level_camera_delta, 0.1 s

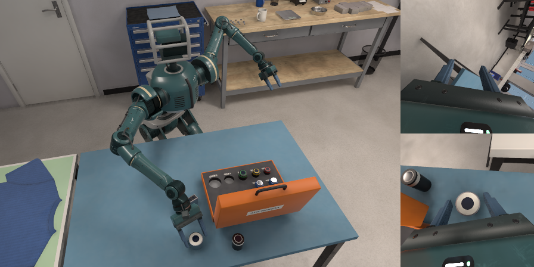R -43 1010 477, 35 74 -57, -85 0 -53, 73. L 441 939 1405, 50 71 -50, 50 -71 -50, 60. Base. Camera 1857, -2 69 73, 100 3 0

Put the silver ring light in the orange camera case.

R500504500500500500510 L500500500500500500500 B500500500
